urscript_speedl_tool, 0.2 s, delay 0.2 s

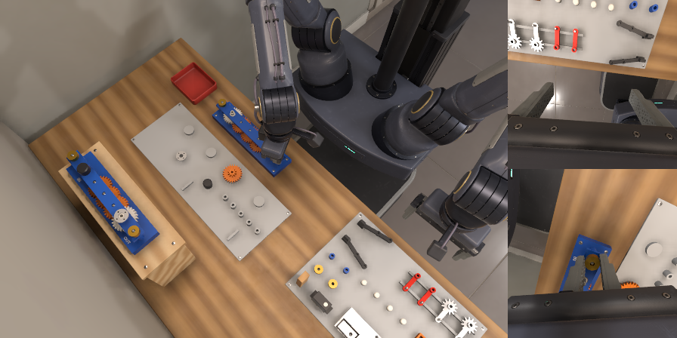R 21 920 446, 1 100 -1, -36 0 -93, 21. L 324 821 214, 0 100 0, -70 0 71, 110. Base. Camera 990, -4 91 41, 100 4 0

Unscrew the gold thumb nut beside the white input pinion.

speedl(in_tool([0.001, -0.002, 0.000, 0.00, 0.03, -2.00]), a=5) # right
rq_move(216) # right
speedl(in_tool([0.000, 0.000, 0.000, 0.00, 0.00, 0.00]), a=5) # left
rq_move(0) # left
set_base([0.000, 0.000, 0.00])
